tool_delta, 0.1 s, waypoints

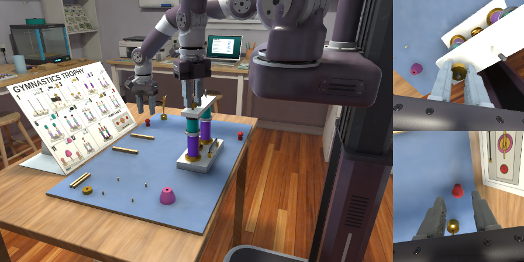R -207 395 1107, 0 100 0, -94 0 34, 42. L -12 253 784, 0 100 0, 90 0 44, 23. Base. Camera 471, 0 40 92, 100 0 0

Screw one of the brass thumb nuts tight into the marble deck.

R501500500500500500500 L500500503500501501477 B500500500
